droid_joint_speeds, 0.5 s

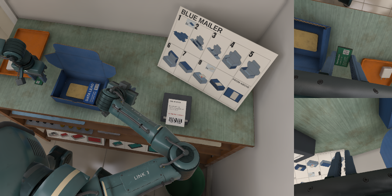R joints 75 44 -93 121 33 -80 86, 492 -147 129, 64 -3 -77, 4 100 -1, 10. L joints 99 57 -115 122 -96 73 -100, 371 229 109, 0 1 -100, -25 97 1, 34. Torso joints 414. Base. Camera 146 -380 984, 36 17 -92, 44 -90 1

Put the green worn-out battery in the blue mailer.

[-0.01, 0.00, -0.01, 0.00, -0.01, 0.00, 0.00, 0.91, -0.14, -0.64, 0.16, -0.36, 0.08, -0.02, 0.27, 0.72, 0.004, 0.000, 0.000, 0.000]
